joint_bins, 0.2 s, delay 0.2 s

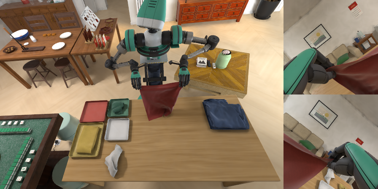R joints 22 48 -30 142 -2 -65 53, 483 -130 289, 64 9 -76, 75 11 65, 0, tips 15 53 122, 21 65 125, 4 65 125, -12 63 121, -27 65 109. L joints 56 79 -61 141 4 -53 81, 493 188 302, 64 -9 -76, -75 10 -65, 0, tips 15 -40 125, 23 -51 126, 4 -50 126, -13 -47 121, -28 -49 109. Torso joints 288. Base. Camera 1188 -31 1108, -61 -8 -79, -1 100 -9

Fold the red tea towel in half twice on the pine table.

152 123 135 124 155 110 117 0 128 128 128 128 128 128 128 128 128 128 128 128 128 128 128 145 119 140 122 163 115 107 0 128 128 128 128 128 128 128 128 128 128 128 128 128 128 128 128 128 128 128
